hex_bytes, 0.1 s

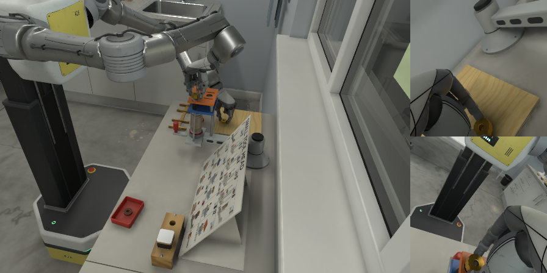R -7 523 925, 0 100 0, -87 0 50, 11, tips 15 31 134, 16 69 136, 7 47 73, -11 44 65. L 134 787 1152, 0 100 0, -86 0 51, 12, tips 15 -30 134, 17 -68 135, 7 -49 68, -11 -47 60. Base. Camera 816, 3 61 79, 100 -5 0

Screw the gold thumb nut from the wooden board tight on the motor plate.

8008068017FE8028C6FFF8008008008008008008018007F48008027F4800800800800800800FFF800800800800800800800800800800800800800800800
